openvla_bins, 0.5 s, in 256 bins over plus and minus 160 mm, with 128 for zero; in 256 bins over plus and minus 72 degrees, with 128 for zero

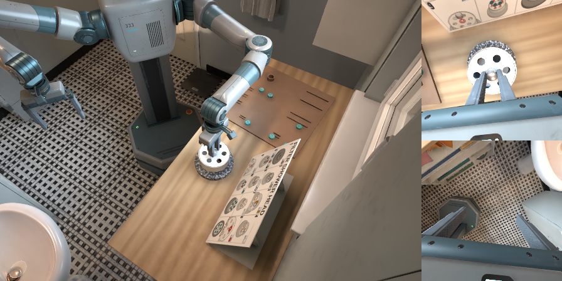R -558 -77 1058, 1 54 84, -94 30 -18, 128. L 13 41 1143, 1 55 84, -56 70 -45, 27. Base. Camera 1088, -1 -55 -84

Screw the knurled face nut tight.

128 128 128 128 128 128 255 128 128 128 129 166 187 28 128 128 128
